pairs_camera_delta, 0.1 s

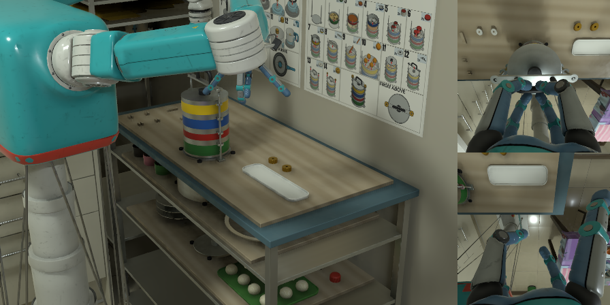R 36 -128 1472, 2 92 39, -23 38 -89, 31, tips 0 -22 123, 96 0 109, 0 22 123, -90 0 114. L -71 -237 1797, 4 92 39, 97 5 -24, 13, tips 0 13 121, 13 0 121, 0 -13 121, -13 0 121. Base. Camera 750, -2 -92 -39

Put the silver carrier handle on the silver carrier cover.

R: position x=+0 y=+0 z=+0 grip=+1 thumb thumb_x=+0 thumb_y=+1 thumb_z=+0 index index_x=-1 index_y=+0 index_z=+1 middle middle_x=+0 middle_y=+1 middle_z=+1 ring ring_x=-4 ring_y=+0 ring_z=-3 | L: position x=+0 y=+11 z=+4 rotation rx=+0.0 ry=+0.0 rz=+0.0 grip=-13 thumb thumb_x=+0 thumb_y=-10 thumb_z=-5 index index_x=-15 index_y=-1 index_z=-8 middle middle_x=+0 middle_y=+15 middle_z=-9 ring ring_x=+15 ring_y=-1 ring_z=-8
